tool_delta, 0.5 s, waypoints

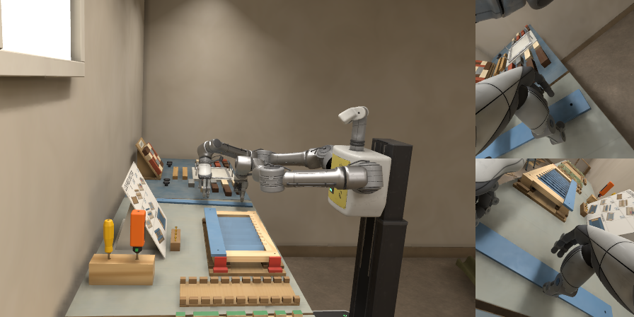R -127 573 2044, 0 100 0, 4 0 -100, 63, tips 12 11 134, 26 91 135, 7 91 135, -11 43 71. L 59 593 2048, 0 100 0, 8 0 -100, 37, tips 13 -14 127, 16 -87 129, 7 -47 80, -11 -44 71. Base. Camera 1475, 1 18 98, 100 -6 0

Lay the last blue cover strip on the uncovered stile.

R500500500500500500501t500500500i500500500m500501500r500500500 L500496532501499501501t500500500i500500500m500500500r500500500 B500500500
